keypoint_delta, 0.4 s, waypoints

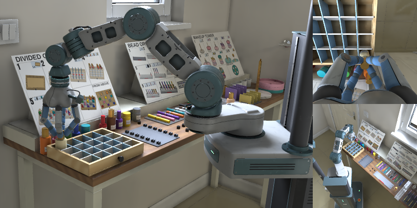R -295 495 1284, 0 100 0, -99 0 -11, 18, tips 0 -18 157, 18 0 157, 0 19 157, -19 0 156. Base. Camera 589, 1 29 96, 100 -5 0

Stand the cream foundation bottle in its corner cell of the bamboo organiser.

R500503500505500500496500499t500498500i502500500m500502500r498500500 B500500500
